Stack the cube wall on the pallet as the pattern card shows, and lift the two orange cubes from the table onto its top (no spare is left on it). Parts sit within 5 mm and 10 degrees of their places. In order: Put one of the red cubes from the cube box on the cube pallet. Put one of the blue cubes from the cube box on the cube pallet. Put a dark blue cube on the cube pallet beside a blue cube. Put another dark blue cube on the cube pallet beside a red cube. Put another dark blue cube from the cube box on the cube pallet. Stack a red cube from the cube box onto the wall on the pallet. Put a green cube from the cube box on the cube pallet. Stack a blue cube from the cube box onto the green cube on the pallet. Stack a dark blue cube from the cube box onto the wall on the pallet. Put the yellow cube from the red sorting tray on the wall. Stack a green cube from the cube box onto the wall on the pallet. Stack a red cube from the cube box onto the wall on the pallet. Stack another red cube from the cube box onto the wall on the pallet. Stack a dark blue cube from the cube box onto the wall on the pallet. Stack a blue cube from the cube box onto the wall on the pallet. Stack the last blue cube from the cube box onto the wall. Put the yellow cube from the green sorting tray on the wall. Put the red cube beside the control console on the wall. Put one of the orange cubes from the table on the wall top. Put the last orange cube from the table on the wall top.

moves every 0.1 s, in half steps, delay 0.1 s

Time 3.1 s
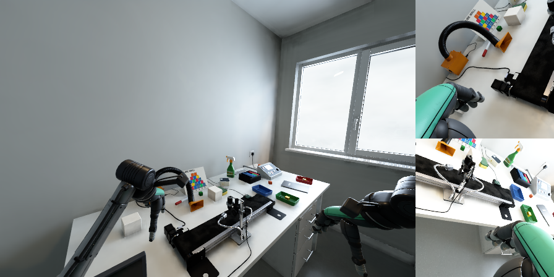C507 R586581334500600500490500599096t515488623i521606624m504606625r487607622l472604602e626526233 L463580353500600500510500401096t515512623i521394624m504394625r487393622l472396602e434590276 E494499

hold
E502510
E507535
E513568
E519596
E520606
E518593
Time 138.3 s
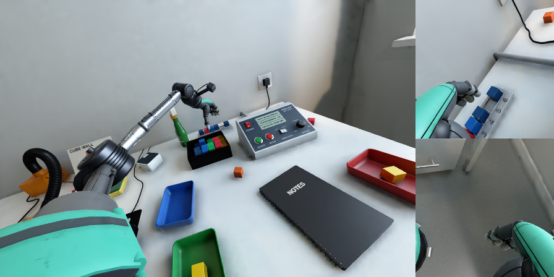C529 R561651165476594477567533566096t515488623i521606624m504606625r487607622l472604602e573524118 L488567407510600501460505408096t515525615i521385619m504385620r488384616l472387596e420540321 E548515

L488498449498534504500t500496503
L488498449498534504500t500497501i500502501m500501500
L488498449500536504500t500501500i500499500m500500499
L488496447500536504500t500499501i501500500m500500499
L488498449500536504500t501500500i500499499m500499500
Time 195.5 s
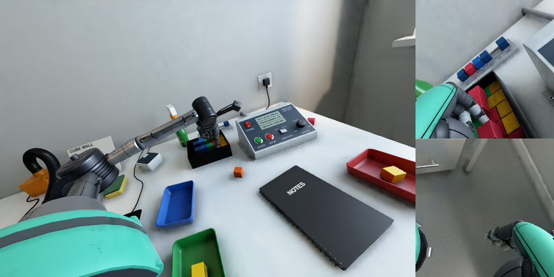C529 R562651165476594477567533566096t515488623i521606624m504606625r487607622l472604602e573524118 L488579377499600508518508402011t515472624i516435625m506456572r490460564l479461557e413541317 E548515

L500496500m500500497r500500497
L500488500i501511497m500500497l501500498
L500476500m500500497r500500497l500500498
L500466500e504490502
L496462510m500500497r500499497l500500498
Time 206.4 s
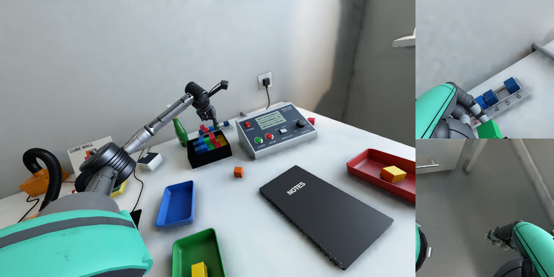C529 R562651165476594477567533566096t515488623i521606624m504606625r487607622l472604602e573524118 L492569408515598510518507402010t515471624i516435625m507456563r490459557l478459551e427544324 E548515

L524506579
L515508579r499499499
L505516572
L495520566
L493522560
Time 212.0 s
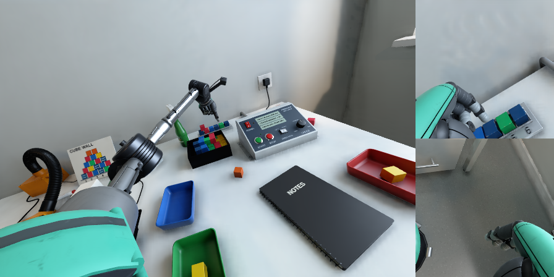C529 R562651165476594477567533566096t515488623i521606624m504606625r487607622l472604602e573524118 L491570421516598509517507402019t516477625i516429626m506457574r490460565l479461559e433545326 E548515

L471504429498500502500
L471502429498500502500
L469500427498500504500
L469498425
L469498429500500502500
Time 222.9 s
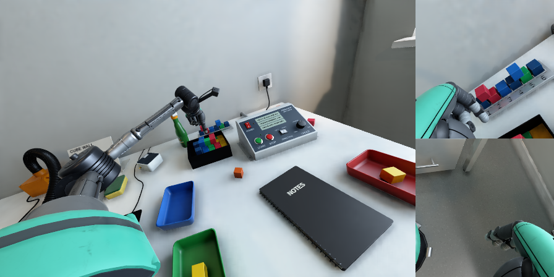C529 R562651165476594477567533566096t515488623i521606624m504606625r487607622l472604602e574525118 L475570398505599510519509402019t515477625i516429626m506457574r490460566l479461559e410538315 E548515

L467496424
L469500427
L475506431498498502500e462474454
L486512443
L496512458
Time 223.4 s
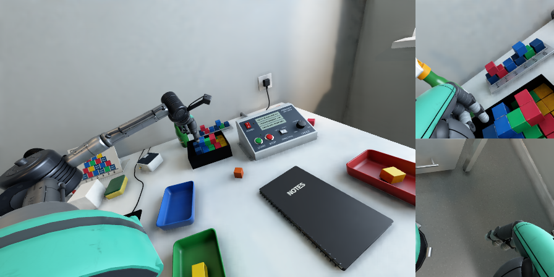C529 R562651165476594477567533566096t515488623i521606624m504606625r487607622l472604602e574525118 L468570382503599510519510402019t515477625i516429626m506457574r490460566l479461559e400531305 E548515

L503510472
L505510480
L505508488
L502504494
hold
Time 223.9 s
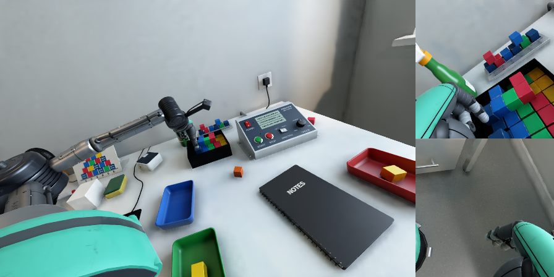C529 R561650164476594477567533566096t515488623i521606624m504606625r487607622l472604602e573524118 L468572375502600509519509402019t515477625i516429626m506457574r490460566l479461559e397529301 E548515

hold
hold
L500504500
L498510498
L498516496
L500518496
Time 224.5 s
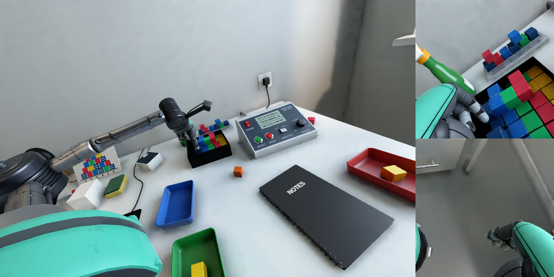C529 R561650164476594477567533566096t515488623i521606624m504606625r487607622l472604602e573524118 L467573374502600509519509402019t515477625i516429626m506457574r490460566l479461559e397528301 E548515

L500520498
L500520500
L500516500
L500512500
hold
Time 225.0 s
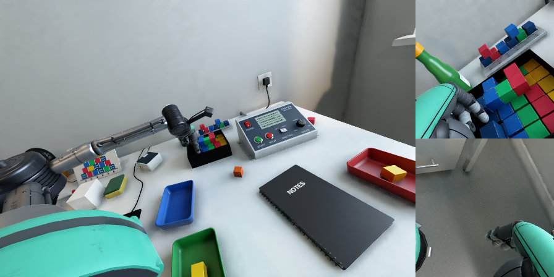C529 R561650164476594477567533566096t515488623i521606624m504606625r487607622l472604602e573524118 L467578374502600509519509402019t515477625i516429626m506457574r490460566l479461559e397528301 E548515

L500502500
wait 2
Lt500494500i500505500
hold
Lt500494500i500506500
Lt500495500i500506500
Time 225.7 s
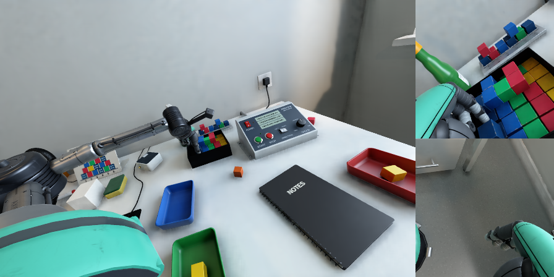C529 R561650164476594477567533566096t515488623i521606624m504606625r487607622l472604602e573524118 L467579374502600509519509402013t515473625i516433626m506457574r490460566l479461559e397528301 E548515

Lt500497499i500503499
Lt501493498i501508498m500499499r500499499l500500499
Lt501488496i502512496m500500497r500500497l500500497
Lt501486496i502513496l501500497
Li502513496m500500497r500500497
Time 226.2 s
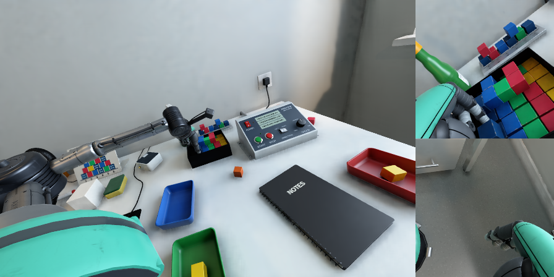C529 R561650164476594477567533566096t515488623i521606624m504606625r487607622l472604602e573524118 L467579374502600509519509402010t515471624i516435625m506457572r490460564l479461558e397528301 E548515

Li501513496m500500497r500500497l501499497
L500494500m500500497
L502486500m500500497r500500497
L502476500m500500497r500499497l500500498
L500468498
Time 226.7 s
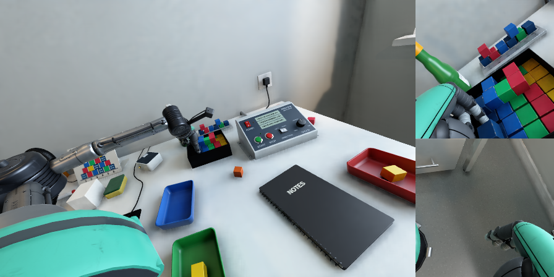C529 R561650164476594477567533566096t515488623i521606624m504606625r487607622l472604602e573524118 L468577374502600509519509402010t515471624i515435625m507457568r490460560l479460554e397528301 E548515

L502464510m500500497r500499497l500500498
L507464530
L516474551
L523488567m500499498r500499499l500499499
L531498577
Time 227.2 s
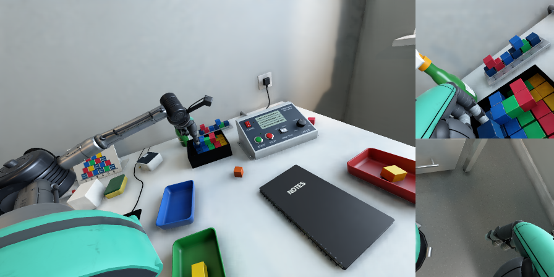C529 R561650164476594477567533566096t515488623i521606624m504606625r487607622l472604602e573524118 L470569381502600509519508402010t515471624i515435625m507456564r490459557l479460552e402533308 E548515

L532500584
L532500586m500499499r500499499l500499499e564538553
L530500587502502500500
L528500585
L530502583
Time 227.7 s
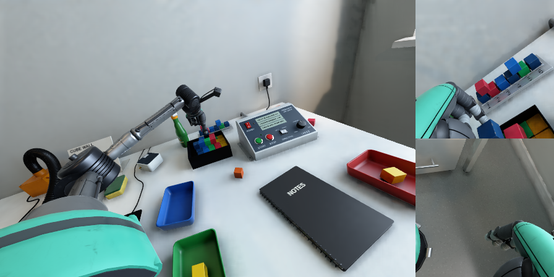C528 R562652165476594477567533566096t515488623i521606624m504606625r487607622l472604602e574525118 L479570402502600508518508402011t515471624i515435625m507455562r490458556l478458551e420544321 E548515

L533500581e580516538
L527496579
L515494575
L507498570
L501500566
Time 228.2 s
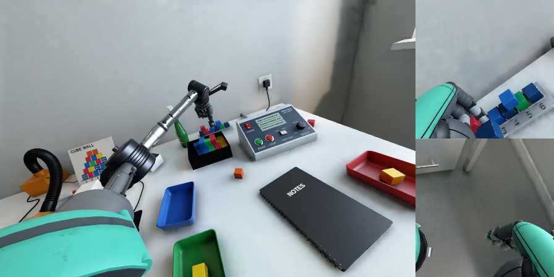C528 R562652165476594477567533566096t515488623i521606624m504606625r487607622l472604602e574526119 L486571421502600508518507402011t515471624i515435625m507455562r490458556l478458550e440546328 E548515

L495502562
L492504550
L493508532
L495510516
L498510508
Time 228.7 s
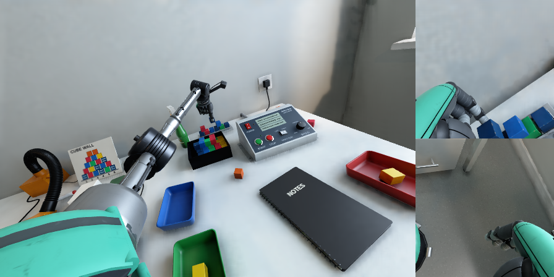C528 R562652165476594477567533566096t515488623i521606624m504606625r487607622l472604602e574526118 L486572433502600508518508402011t515471624i515435625m507455562r490458556l478458550e452543329 E548515

L500508504
L500504502
hold
hold
hold
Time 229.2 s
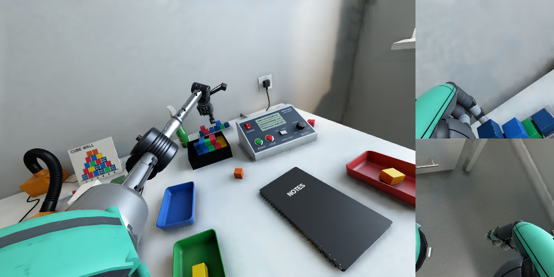C528 R562652165476594477567533566096t515488623i521606624m504606625r487607622l472604602e574526118 L486574433502600509518509402011t515471624i515435625m507455562r490458556l478458550e452543329 E548515

hold
L498502496500502500500
L496506494500504500500
L496512496500504500500
L498518500
L500520500
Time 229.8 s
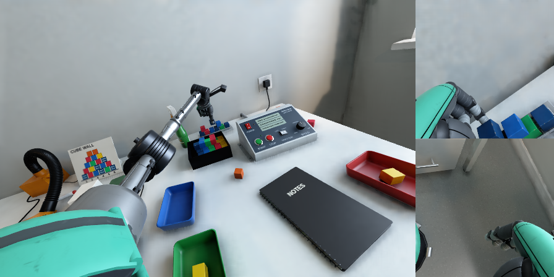C528 R562652165476594477567533566096t515488623i521606624m504606625r487607622l472604602e574526118 L485576433502600509516509402011t515471624i515435625m507455562r490458556l478458550e450545329 E548515

L500518500t500486496
L500516498
L498516500
L498514500
L498510500
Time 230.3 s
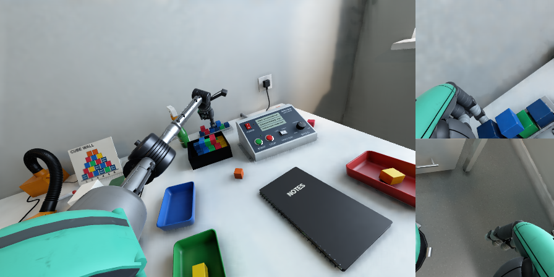C528 R562652165476594477567533566096t515488623i521606624m504606625r487607622l472604602e574526118 L485581433502600509516509402011t514471624i515435625m507455562r490458556l478458550e449547329 E548515

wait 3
Lt501494499i501507499
Lt500501500i500501500
Li500499500
Lt500502500i500499500
L500502500t500502500i500498500
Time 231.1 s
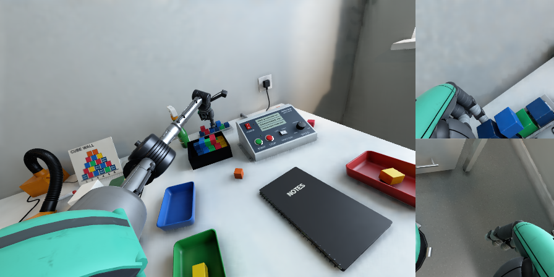C528 R562652165476594477567533566096t515488623i521606624m504606625r487607622l472604602e574526118 L485581433502600509516509402013t514472624i515433626m507455562r490458556l478458550e449547329 E548515

Lt500503500i500498500
Lt500507500i500494500m500501504r500500503l501502502
Lt501506500m500502507r500501504l500502505
Lm500501508r500503504l500501504
Lm500501507r500502505l500501506
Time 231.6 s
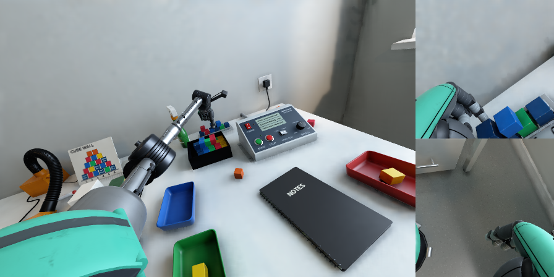C528 R562652165476594477567533566096t515488623i521606624m504606625r487607622l472604602e574526118 L485581433502600509516509402022t514479624i515427626m507456567r490458559l478460554e449547329 E548515

Lm500500505r500500504
Lr500500504l501501504
L500494500
L500486500r500500502
L500474498m499500501
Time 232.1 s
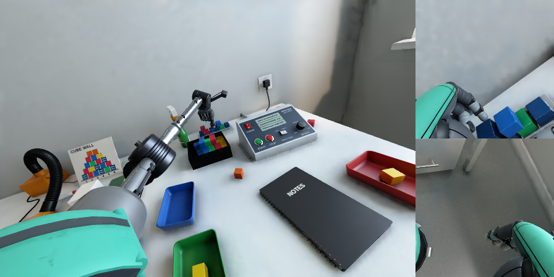C528 R562652165476594477567533566096t515488623i521606624m504606625r487607622l472604602e574526118 L485581433502600509516509402023t515480624i515426626m507457573r490460565l479461559e449547329 E548515

L500462494
L505452480500504500500
L514448459500512500500e450494496
L521454433500524502500
L524462413498534502500
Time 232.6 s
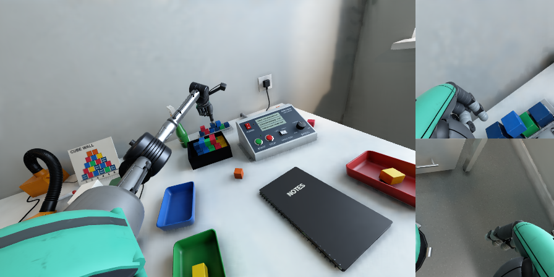C529 R561651165476594477567533566096t515488623i521606624m504606625r487607622l472604602e573525118 L486569427503599510511509401023t515480624i515426626m506457574r490459565l479461559e440544328 E548515

L526464403498538502500
L531464397498540502500
L535466393498540502500
L539468392498542502500
L537468392498542502500
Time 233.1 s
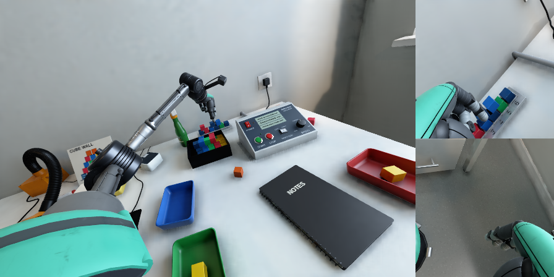C529 R561650164476594477567533566096t515488623i521606624m504606625r487607622l472604602e573524118 L493560402503600509479510403023t515480624i515426626m506457574r490459566l479461559e422542322 E548515

L537466392498542502500
L541468398498540502500
L550472404498540502500
L560480415498542500500e500492500
L567490425498542500500
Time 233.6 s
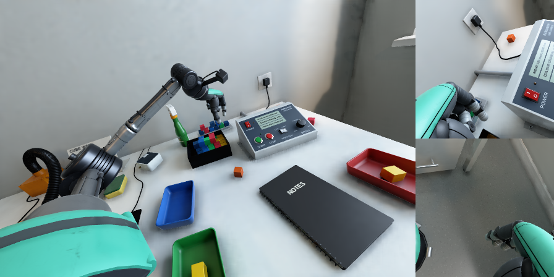C529 R561650164476594477567533566096t515488623i521606624m504606625r487607622l472604602e573524118 L502553376504600508447509416023t515480624i515426626m506457574r490459566l479461559e416539318 E548515

L575498429498542500500
L579504427498542500500
L581506428498542500500
L581504430498540500500
L583504430498540498500e549512522
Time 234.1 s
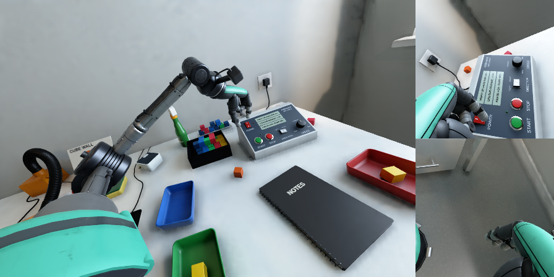C529 R562651165476594477567533566096t515488623i521606624m504606625r487607622l472604602e573524118 L521553357506600506421508440023t515480624i515426626m506457574r490459566l479461559e424543323 E548515

L585504430500540498500
L587510434500538498500
L589516438500534500500
L591522444498528500500
L596528446500522500500e579516516
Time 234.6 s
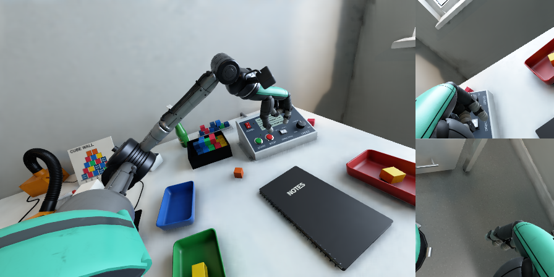C529 R562651165476594477567533566096t515488623i521606624m504606625r487607622l472604602e574525118 L542556340507600503406508468023t515480624i515426626m506457574r490459566l479461559e441547327 E548515

L598534448500518498500
L596538448500518498500
L592540448500518498500
L594540450500518500500
L594540452500516500500
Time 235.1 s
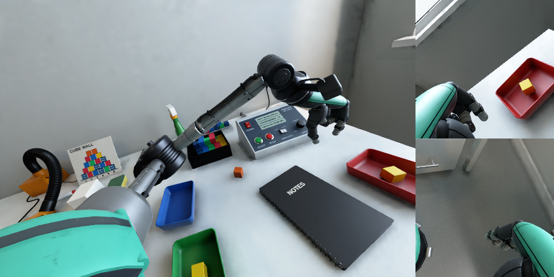C529 R562651165476594477567533566096t515488623i521606624m504606625r487607622l472604602e573524118 L565565326508600501402508484023t515480624i515426626m506457574r490459566l479461559e462552327 E548515

L592538454500516498500
L584540458500516498500e569510483
L574538463500514498500
L557536473502508498500
L537534482
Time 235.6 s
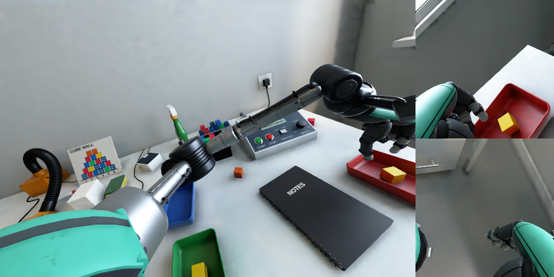C529 R562651165476594477567533566096t515488623i521606624m504606625r487607622l472604602e574525118 L586575314508600500400508498023t515480624i515426626m506457574r490459566l479461559e479555323 E548515

L520526493500500498500
L510518498
L506510500
hold
hold
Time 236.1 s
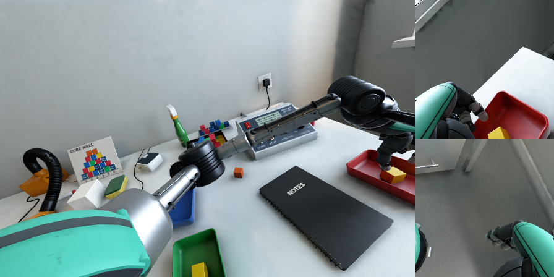C529 R562651165476594477567533566096t515488623i521606624m504606625r487607622l472604602e574525118 L590580312508600500400508498023t515480624i515426626m506457574r490459566l479461559e481557321 E548515

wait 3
L498504500500498500500
L498510500
L498518502500496500500
L500522502
L500524500
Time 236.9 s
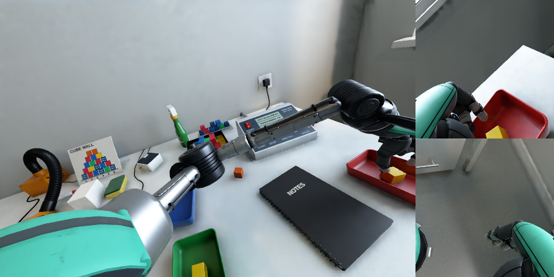C529 R562651165476594477567533566096t515488623i521606624m504606625r487607622l472604602e574525118 L590582313509600500400509496023t515480624i515426626m506457574r490459566l479461559e481558321 E548515

L500524500
L500518500
L500512500
L500506500
hold
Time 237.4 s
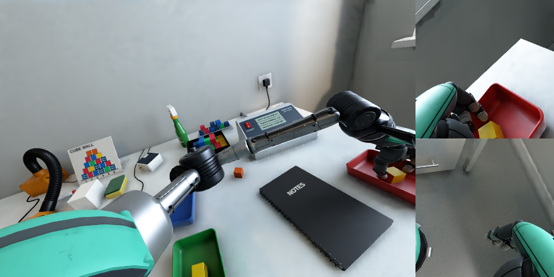C529 R562651165476594477567533566096t515488623i521606624m504606625r487607622l472604602e574525118 L590587313509600500400509496023t515480624i515426626m506457574r490459566l479461559e480560321 E548515

L500500500
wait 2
Lt500495500i500506500
hold
Li500506500
Lt500496500i500507499
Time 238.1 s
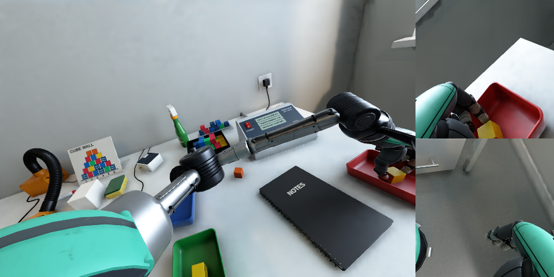C529 R562651165476594477567533566096t515488623i521606624m504606625r487607622l472604602e574525118 L591587313508600500400508496016t515475624i515431626m506457574r490459566l479461559e480560321 E548515

Lt500497500i500507499
Lt500496500i500506500
Lt500499500i500501500
Lt501494498i501506498m500500499r500500499l500500499
Lt501489497i502510496m500500497r500500497l500500497
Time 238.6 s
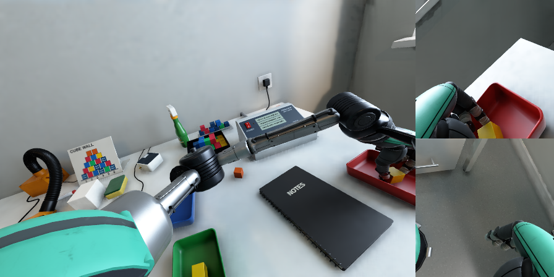C529 R562651165476594477567533566096t515488623i521606624m504606625r487607622l472604602e574525118 L591587313508600500400508496012t515474624i515436626m506457574r490459565l479461559e480560321 E548515

Lt501487496i502512496l501500497
Lt501487497m500500497r500500497
Lm500500497r500500497l501499497
L500492500m500500497
L498480500m500500497r500500497
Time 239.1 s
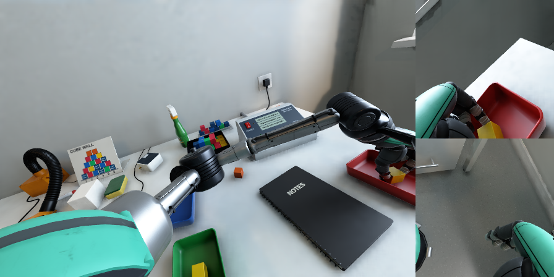C529 R562651165476594477567533566096t515488623i521606624m504606625r487607622l472604602e574525118 L590587313508600500400508496011t515473624i516437625m506456569r491460561l479460555e480560321 E548515

L498466502m500500497r500500497l500500498
L496456502
L488450507500498500500m500500497r499499498l500499498
L471448513500494500500e481474513
L449452526500490500500m500500497r499499498l500499499
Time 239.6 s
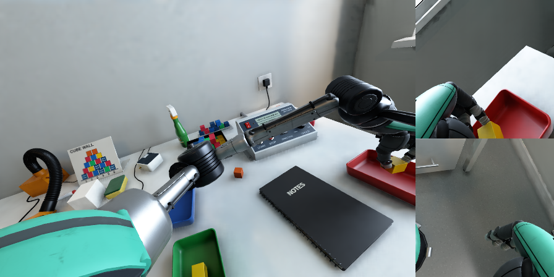C529 R562651165476594477567533566096t515488623i521606624m504606625r487607622l472604602e573525118 L588577314508600500401508494011t515473624i516437625m506456565r490459558l479460552e479556322 E548515

L426452539500486500500
L408456548500484500500
L400456552500482502500m500499499r500498499l500499499
L400458552500482502500
L402454550500484502500e416476508
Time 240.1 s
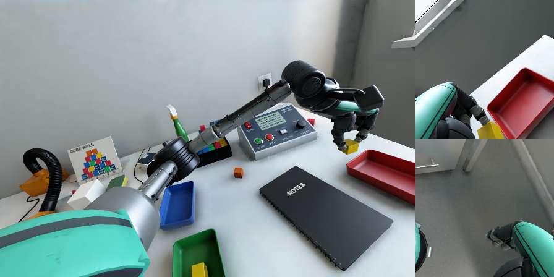C529 R562651165476594477567533566096t515488623i521606624m504606625r487607622l472604602e574525118 L567566326509600502402509481011t515473624i516437625m506456563r490457556l478458551e461552328 E548515

L402454548500484500500
L400454548498482502500
L400460546498482502500
L406464550500480502500
L410474554500476500500
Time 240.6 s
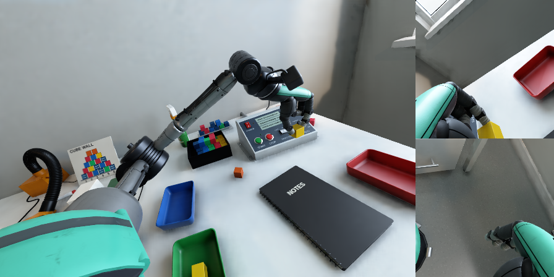C529 R562651165476594477567533566096t515488623i521606624m504606625r487607622l472604602e574525118 L543555339508600503406509466011t515473624i516437625m506455563r490457556l478458551e440546327 E548515

L413484558500468500500
L413494562498462502500
L411496570500458502500
L413498574500458502500
L415500574500458500500
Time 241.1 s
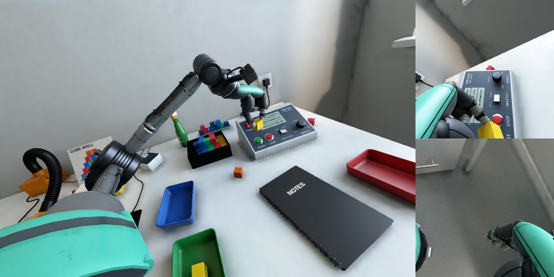C529 R562651165476594477567533566096t515488623i521606624m504606625r487607622l472604602e573525118 L521553357507600506422509438011t515472624i516437625m506455563r490457556l478458551e424542322 E548515

L417504572500460500500
L417504572500460502500
L419506570500460502500
L423508571500458500500
L431514575502458500500
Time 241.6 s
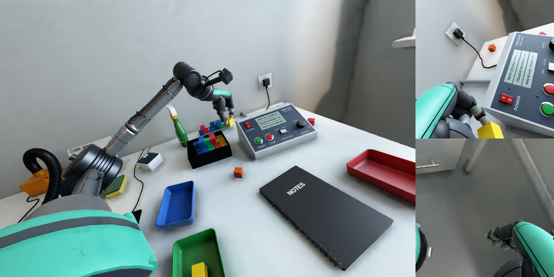C529 R562651165476594477567533566096t515488623i521606624m504606625r487607622l472604602e573525118 L502554375505600507448508415011t515472624i516437625m506455563r490457556l478458551e415539318 E548515

L444516582502458502500e508500506
L456520586500458502500
L460524588500458500500
L460528588502460500500
L460530590502460502500
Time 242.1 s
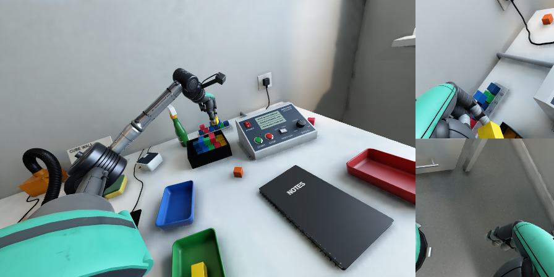C529 R561651164476594477567533566096t515488623i521606624m504606625r487607622l472604602e573524118 L490559397502600508482508402011t515472624i516437625m506455563r490457556l478458551e420541321 E548515

L460530590502458502500
L460528590502458500500
L462526586502462500500
L466526583502470500500
L475524575502480502500
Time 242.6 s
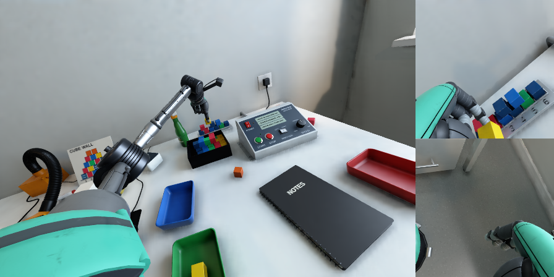C529 R562651165476594477567533566096t515488623i521606624m504606625r487607622l472604602e573524118 L481566420499600507515507401011t515472624i516437625m506455563r490457556l478458551e435544326 E548515

L479520567
L488516552t502488497
L492516534
L499516518
L500516508502500500500
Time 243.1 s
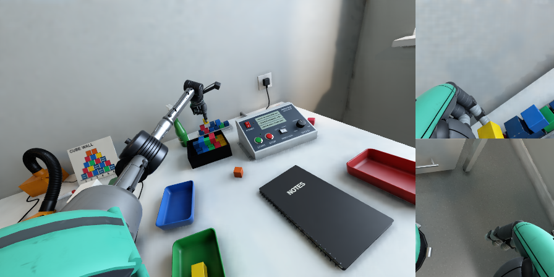C529 R562651165476594477567533566096t515488623i521606624m504606625r487607622l472604602e573524118 L477571431498600508518508402011t516472624i516437625m506455563r490457556l478458551e445543328 E548515

L500512504
hold
hold
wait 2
L504502498500498504500
L506504496500498506500
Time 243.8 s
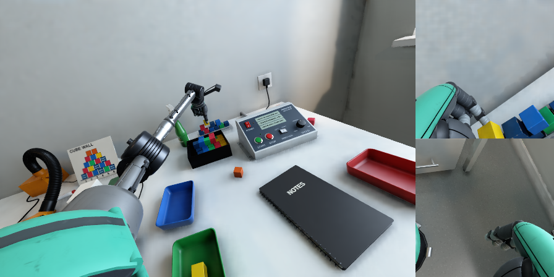C529 R561651165476594477567533566096t515488623i521606624m504606625r487607622l472604602e573524118 L477573432498600508519508402011t516472624i516437625m506455563r490457556l478458551e446544328 E548515

L508508496500498506500
L504514498
L500516500
L498516500
L498514498
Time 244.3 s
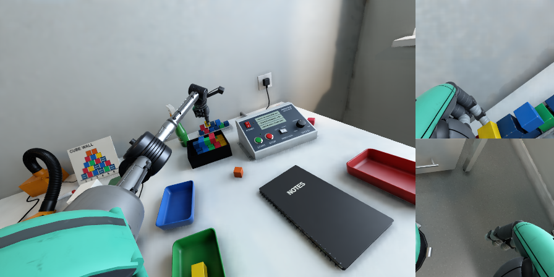C529 R561651165476594477567533566096t515488623i521606624m504606625r487607622l472604602e573524118 L478576431495600508520509402011t516472624i516437625m506455563r490457556l478458551e446545328 E548515

L500512498
L500508500
L500506500
hold
hold
